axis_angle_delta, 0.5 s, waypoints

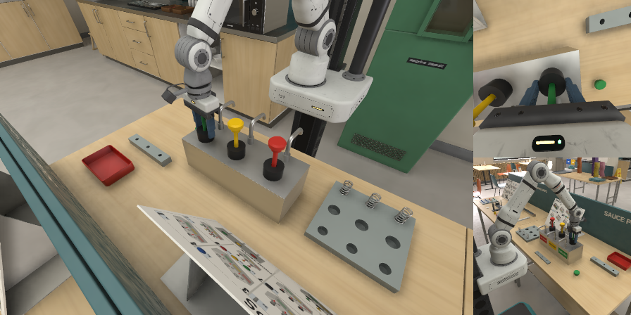R 554 -95 158, 0 0 -100, -12 -99 0, 52. Base. Camera 903 322 556, -55 -46 -70, -63 78 -2

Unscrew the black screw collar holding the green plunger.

position: -0.1 0.0 0.1; rotation: 0.00 0.00 1.00 15.2; gripper: 4.2
